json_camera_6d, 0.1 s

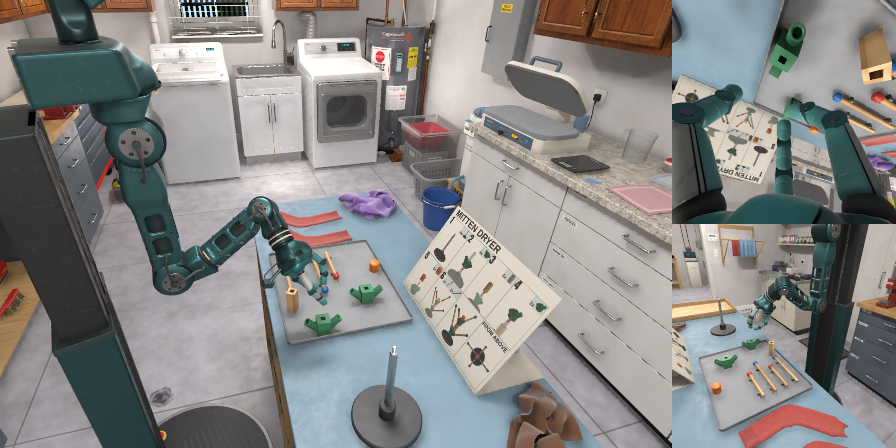R -46 159 1065, 51 67 54, -20 -51 84, 43, tips 0 -61 152, 12 7 152, -12 7 152. Base. Camera 834, 1 -85 -52
{"arm": {"position": [-0.046, 0.159, 1.065], "rotation": [-0.835, 0.535, 0.126, -0.201, -0.512, 0.835], "gripper": 0.043, "thumb": [0.000, -0.061, 0.152], "index": [0.012, 0.007, 0.152], "middle": [-0.012, 0.007, 0.152]}, "base": [0.000, 0.000, 0.000]}

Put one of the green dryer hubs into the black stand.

{"arm": {"position": [-0.045, 0.181, 1.077], "rotation": [-0.834, 0.537, 0.127, -0.202, -0.511, 0.835], "gripper": 0.043, "thumb": [0.000, -0.061, 0.152], "index": [0.012, 0.007, 0.153], "middle": [-0.012, 0.007, 0.153]}, "base": [0.000, 0.000, 0.000]}
